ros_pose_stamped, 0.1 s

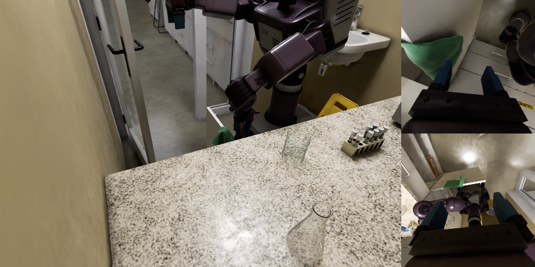R 647 -37 1212, 0 0 -100, 0 -100 0, 94. L 360 94 670, 25 34 -91, -96 1 -26, 61. Camera 921 974 1468, -27 -73 -63, -93 36 -2
right_pose: {position: {x: 0.6471, y: -0.0372, z: 1.2115}, orientation: {x: 1.000, y: 0.000, z: 0.002, w: 0.001}}
right_gripper: {position: 0.0940}
left_pose: {position: {x: 0.3599, y: 0.0938, z: 0.6696}, orientation: {x: -0.702, y: 0.678, z: 0.030, w: 0.215}}
left_gripper: {position: 0.0614}

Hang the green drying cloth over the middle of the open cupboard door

right_pose: {position: {x: 0.6471, y: -0.0372, z: 1.2114}, orientation: {x: 1.000, y: 0.000, z: 0.002, w: 0.000}}
left_pose: {position: {x: 0.3557, y: 0.0661, z: 0.7118}, orientation: {x: -0.702, y: 0.678, z: 0.030, w: 0.216}}
left_gripper: {position: 0.0725}
